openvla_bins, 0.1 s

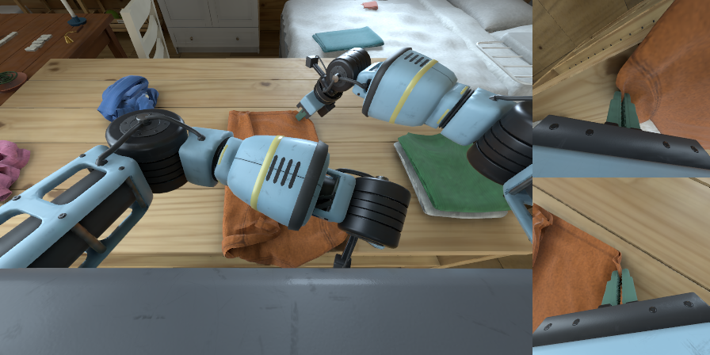R 110 -194 628, -32 18 93, 71 -60 36, 5. L 183 95 446, 24 25 94, -77 -54 34, 4. Base. Head 0 58. Camera 1266, 0 -53 -85

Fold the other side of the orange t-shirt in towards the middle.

128 128 128 128 128 128 16 128 128 128 128 128 128 1 128 128 128 128 128
